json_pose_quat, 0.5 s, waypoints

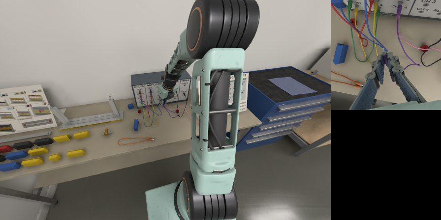R 565 -9 166, 28 12 -95, 37 -93 -1, 11. Base. Head -14 46. Camera -2 115 706, 68 -17 -72, -25 -97 0
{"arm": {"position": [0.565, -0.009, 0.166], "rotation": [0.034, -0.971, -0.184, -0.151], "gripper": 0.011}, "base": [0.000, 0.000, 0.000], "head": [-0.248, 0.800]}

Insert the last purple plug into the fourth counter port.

{"arm": {"position": [0.656, -0.092, 0.081], "rotation": [-0.002, -0.986, 0.006, -0.170], "gripper": 0.000}, "head": [-0.248, 0.799]}
